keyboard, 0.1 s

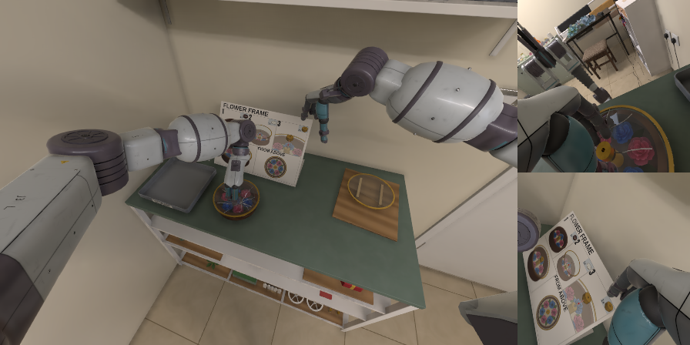R 191 420 605, 0 100 0, -35 0 94, 83, tips 21 -14 152, 22 125 154, 8 54 93. L -93 666 498, 2 100 0, 11 -1 99, 36, tips 21 -30 153, 33 -86 155, 9 -86 154. Base. Head -9 48. Camera 732, 0 74 67, 100 0 0

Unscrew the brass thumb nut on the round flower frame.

-
